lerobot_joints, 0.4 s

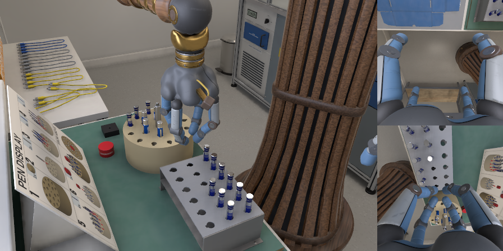R joints 44 87 -89 106 88 -92 148, 665 -178 1027, -1 -1 -100, 6 -100 0, 23, tips 0 -21 179, 21 0 178, 0 21 179, -21 -1 179. L joints 53 101 -87 98 101 -91 148, 701 294 1148, 0 0 -100, 20 -98 0, 195, tips 0 110 179, 110 0 179, 0 -110 179, -110 0 179. Torso joints 348. Camera 1229 142 1482, -72 -41 -56, -50 87 1
{"right_j1.pos": 44.0, "right_j2.pos": 87.4, "right_j3.pos": -89.4, "right_j4.pos": 106.0, "right_j5.pos": 87.7, "right_j6.pos": -91.6, "right_j7.pos": 148.2, "right_grip.pos": 12, "right_thumb_x.pos": 0.0, "right_thumb_y.pos": -21.1, "right_thumb_z.pos": 179.0, "right_index_x.pos": 21.3, "right_index_y.pos": -0.3, "right_index_z.pos": 178.4, "right_middle_x.pos": -0.2, "right_middle_y.pos": 21.0, "right_middle_z.pos": 178.8, "right_ring_x.pos": -21.1, "right_ring_y.pos": -0.5, "right_ring_z.pos": 178.9, "left_j1.pos": 52.5, "left_j2.pos": 101.2, "left_j3.pos": -86.7, "left_j4.pos": 98.3, "left_j5.pos": 101.4, "left_j6.pos": -91.4, "left_j7.pos": 147.8, "left_grip.pos": 100, "left_thumb_x.pos": 0.0, "left_thumb_y.pos": 109.7, "left_thumb_z.pos": 178.8, "left_index_x.pos": 109.7, "left_index_y.pos": 0.0, "left_index_z.pos": 178.8, "left_middle_x.pos": 0.0, "left_middle_y.pos": -109.7, "left_middle_z.pos": 178.9, "left_ring_x.pos": -109.8, "left_ring_y.pos": 0.0, "left_ring_z.pos": 178.8, "t1.pos": 347.7}

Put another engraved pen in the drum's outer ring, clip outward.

{"right_j1.pos": 33.5, "right_j2.pos": 85.2, "right_j3.pos": -91.5, "right_j4.pos": 98.2, "right_j5.pos": 84.8, "right_j6.pos": -89.2, "right_j7.pos": 144.5, "right_grip.pos": 12, "right_thumb_x.pos": 0.0, "right_thumb_y.pos": -21.1, "right_thumb_z.pos": 179.0, "right_index_x.pos": 21.4, "right_index_y.pos": -0.3, "right_index_z.pos": 178.4, "right_middle_x.pos": -0.2, "right_middle_y.pos": 21.3, "right_middle_z.pos": 179.0, "right_ring_x.pos": -21.2, "right_ring_y.pos": -0.5, "right_ring_z.pos": 178.1, "left_j1.pos": 52.6, "left_j2.pos": 101.3, "left_j3.pos": -86.6, "left_j4.pos": 98.4, "left_j5.pos": 101.5, "left_j6.pos": -91.4, "left_j7.pos": 147.9, "left_grip.pos": 100, "left_thumb_x.pos": 0.0, "left_thumb_y.pos": 109.7, "left_thumb_z.pos": 178.8, "left_index_x.pos": 109.7, "left_index_y.pos": 0.0, "left_index_z.pos": 178.8, "left_middle_x.pos": 0.0, "left_middle_y.pos": -109.7, "left_middle_z.pos": 178.9, "left_ring_x.pos": -109.8, "left_ring_y.pos": 0.0, "left_ring_z.pos": 178.8, "t1.pos": 347.5}
